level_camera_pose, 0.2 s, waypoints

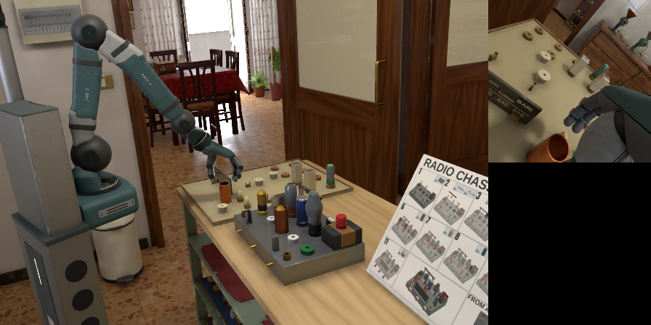R -107 511 1375, -1 100 0, 96 1 26, 54, tips 15 12 124, 21 81 126, 4 82 125. Base. Camera 1422, -3 32 95, 100 8 0
R473628594499600500596501526054t500500500i500500500m500500500 B500500500

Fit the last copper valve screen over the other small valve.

R473630594499600500596501526054
